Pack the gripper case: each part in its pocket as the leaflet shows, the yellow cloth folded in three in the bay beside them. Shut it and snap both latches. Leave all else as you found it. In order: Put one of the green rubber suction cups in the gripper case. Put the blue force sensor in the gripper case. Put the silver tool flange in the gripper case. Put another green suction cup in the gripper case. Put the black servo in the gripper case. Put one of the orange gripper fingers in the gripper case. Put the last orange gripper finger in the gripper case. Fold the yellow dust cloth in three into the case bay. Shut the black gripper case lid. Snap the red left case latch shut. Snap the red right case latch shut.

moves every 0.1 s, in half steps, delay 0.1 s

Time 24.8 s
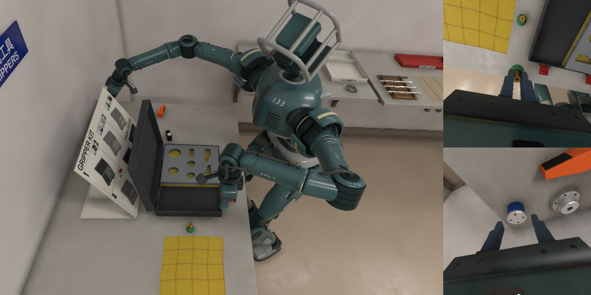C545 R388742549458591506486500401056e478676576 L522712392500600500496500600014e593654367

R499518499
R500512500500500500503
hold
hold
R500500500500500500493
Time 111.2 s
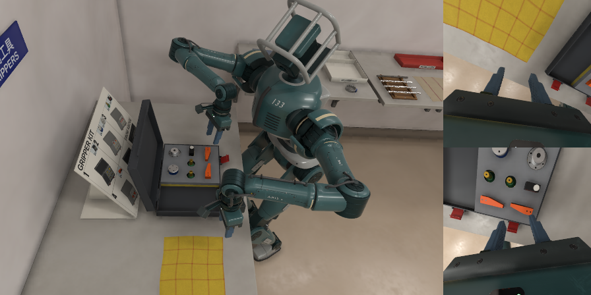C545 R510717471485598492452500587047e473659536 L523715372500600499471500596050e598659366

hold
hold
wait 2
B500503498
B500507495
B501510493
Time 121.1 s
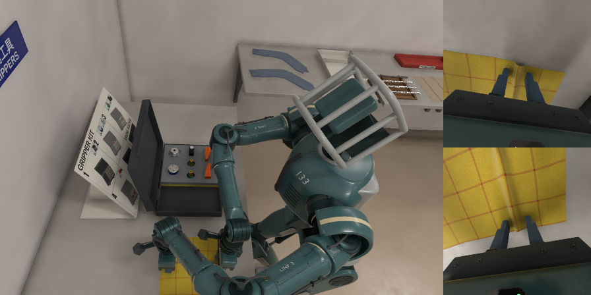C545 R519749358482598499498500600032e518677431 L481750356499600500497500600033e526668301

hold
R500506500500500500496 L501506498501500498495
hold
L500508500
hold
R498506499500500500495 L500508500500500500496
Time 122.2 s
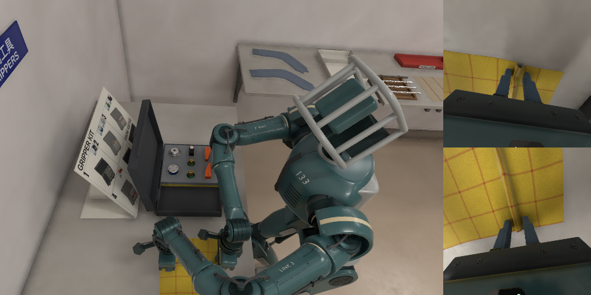C545 R519749358482598499498500600020e518677431 L481750356499600500497500600021e526668301

hold
L500508500
R500506500501500498495 L500508500500498500495
hold
L502508499
hold
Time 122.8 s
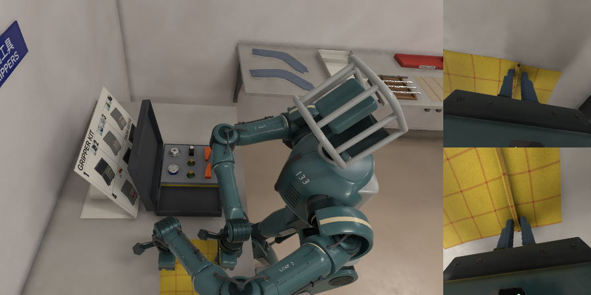C545 R519749358483599500498500600015e518677431 L481750356499600500496500600016e526668301

R498508499500498500496 L501508498501500498496
hold
R499506502500500500500
hold
R498506499500500500497 L501506498500500500497
hold
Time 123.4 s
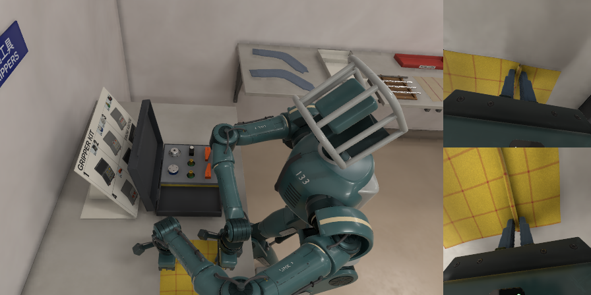C545 R519749358483598499497500600011e518677431 L481750356499600500496500600012e526668301

L502508501
hold
R500506500500500500497 L500508500501500498497
R500506500500500500504
hold
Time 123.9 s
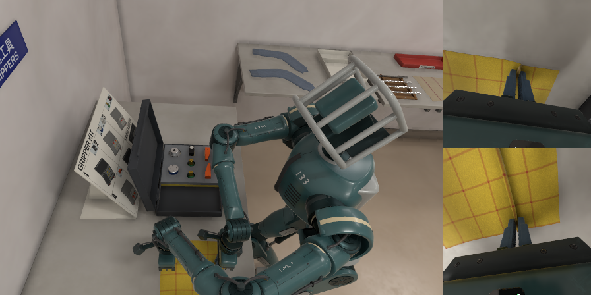C545 R519749358483598499497500600007e518677431 L481750356499600500496500600007e526668301

hold
R498508499500500500490
hold
R500506500 L501506498500500500500
hold
L500508500
hold
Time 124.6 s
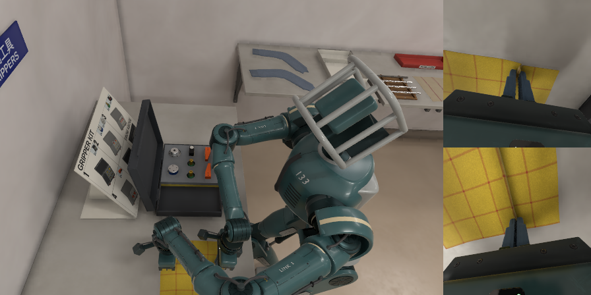C545 R519749358482598499497500600002e518677431 L481750356499600500497500600007e526668301

hold
hold
R500508500
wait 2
R500506500 L501506498
R499504502 L501504498
R499502502
L500502500
R500500500 L500500500
R500498500 L500498500
R500494500 L500494500
R500488500 L499488502
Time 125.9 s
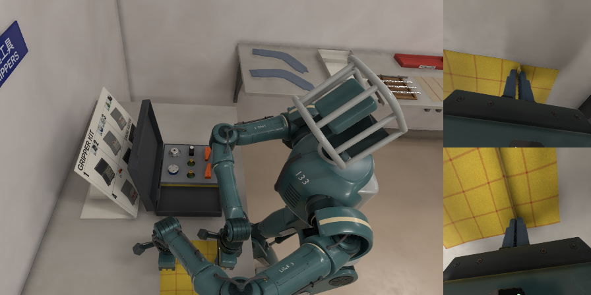C545 R519749358482598499497500600002e518677431 L481750356500600500497500600007e526668301

R500482500 L499482502
R500476500 L499476502
R499468502 L498468501
R497464503 L497464503
R497462503 L499462504
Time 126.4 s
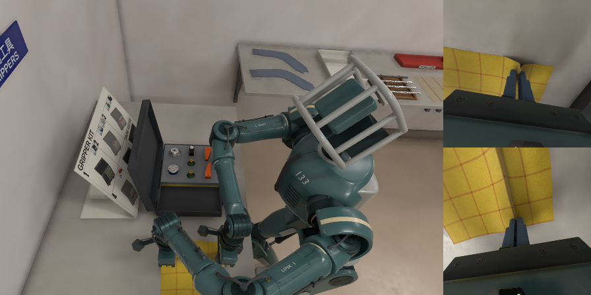C545 R519743359482598499497500600002e518674432 L481744356499600500496500600007e527666301

R499462502 L499460502
R499462502 L499460502
R501462504 L499462502
R499462504 L499462504e505478504
R499464504 L499462504
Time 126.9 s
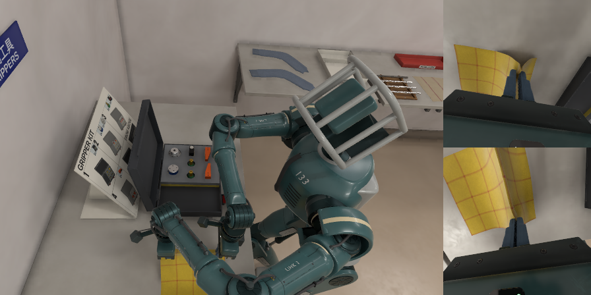C545 R519732359482598499497500600002e518668433 L481733357499600500496500600007e528661300

R501468504 L499466504
R501472502 L499470502
R500480500 L499480502
R500488500 L498488501
R500494500
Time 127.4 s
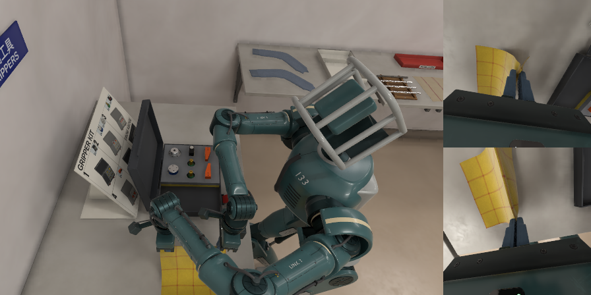C545 R519724360482598499497500600002e518665435 L480724358499600500497500600007e529657301

hold
hold
hold
hold
hold
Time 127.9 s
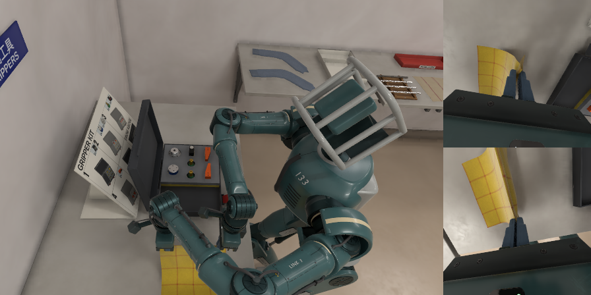C545 R519723360482598499497500600002e518664435 L480723358500600500496500600007e529657301

hold
hold
hold
hold
hold
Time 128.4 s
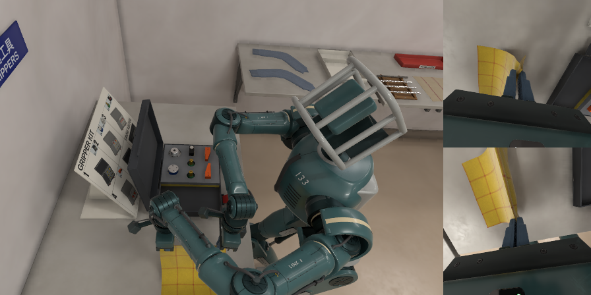C545 R519723360482598499497500600002e518664435 L480724358500600500496500600007e529657301

hold
hold
hold
hold
hold
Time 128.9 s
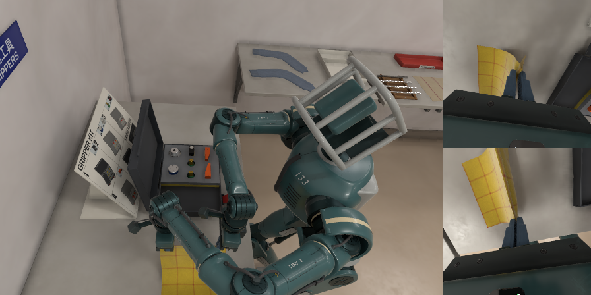C545 R519723360482598499497500600002e518664435 L480724358500600500496500600007e529657301

hold
hold
hold
hold
hold
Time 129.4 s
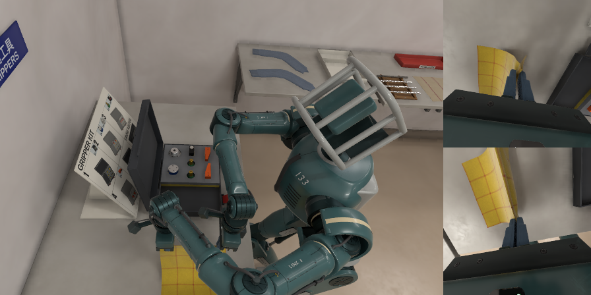C545 R519723360482598499497500600002e518664435 L480724358500600500496500600007e529657301

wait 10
R499494504 L501494502
R498488506 L500488506e497486503
R497480510 L497478510
R497472512 L497472512
R496462514 L498466514
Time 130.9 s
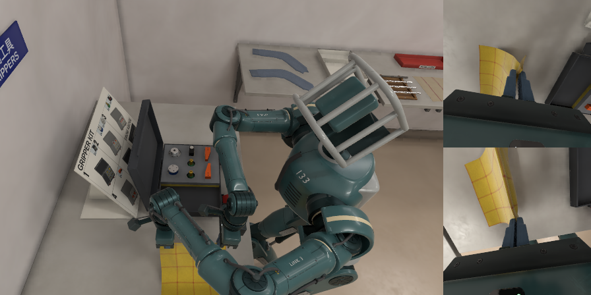C545 R518721361482598499497500600002e518662436 L480721359499600500496500600007e528655302

R498454516 L498456516
R497456518 L496454515
R497456518 L496454515
R497456518 L494456515
R497456520 L496458515
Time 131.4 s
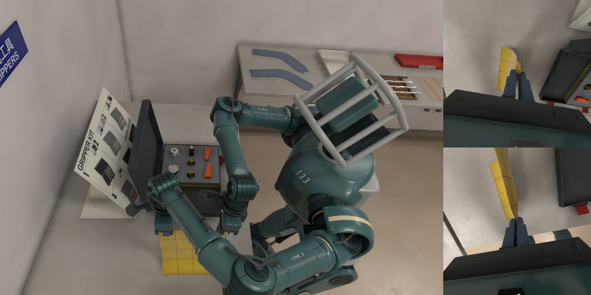C545 R518709366482598499497501600002e518656441 L479709363499600500496500600007e528651305

R496458522 L497460520e498478522
R498464524 L496464524
R498470529 L496470530
R495478532 L495476534
R494484536 L493484540
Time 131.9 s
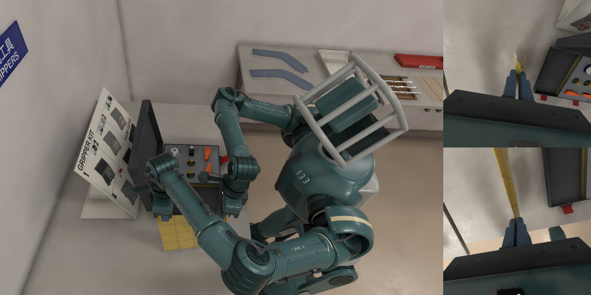C545 R517698372482598499497500600002e518651447 L478699369500600500496500600007e527646312

R493488540 L493490542
R492492544 L494492544
R494494546 L494492544
R496496546 L494494546e491492541
R496496546 L496496546
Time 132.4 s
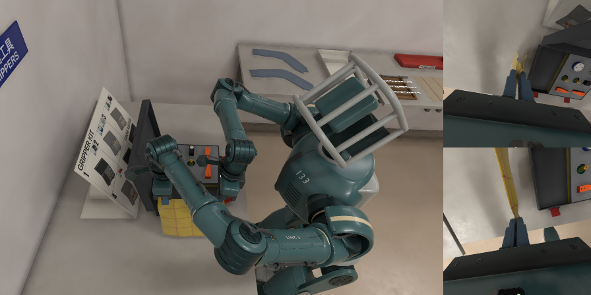C545 R515695384482598499497500600002e518651458 L477695381500600500496500600007e523645322

R496496546 L496496546
R496498546 L496498546
R496500546502500499500 L498500547
R495502548 L498502547
R495504548 L498502547
